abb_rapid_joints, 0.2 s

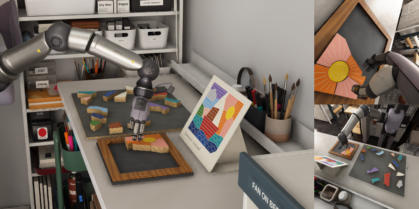R joints 131 25 -8 62 -31 -77 96, 496 -414 63, -7 35 -93, -41 -87 -29, 41, tips 12 12 104, 20 66 105, 5 66 105, -8 34 55. Torso joints 770. Base. Camera 120 -1895 675, 27 91 -32, 96 -28 0
MoveAbsJ [130.5,25.5,-8.5,62.3,-30.5,-77.3,95.6], vmax, fine, tool0;
g_MoveTo 41.4;
Set_thumb [12.4,12.3,104.2];
Set_index [20.2,66.3,105.3];
Set_middle [5.1,66.3,105.4];
Set_ring [-8.1,33.9,55.2];
Set_torso [769.9];
Set_base [0.0,0.0,0.0];

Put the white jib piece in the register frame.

MoveAbsJ [137.0,21.1,-7.5,72.0,-32.1,-72.9,97.2], vmax, fine, tool0;
g_MoveTo 41.6;
Set_thumb [12.6,12.2,104.2];
Set_index [20.2,66.4,105.3];
Set_middle [5.0,66.4,105.4];
Set_ring [-8.2,33.6,54.9];
Set_base [-0.1,0.0,0.0];
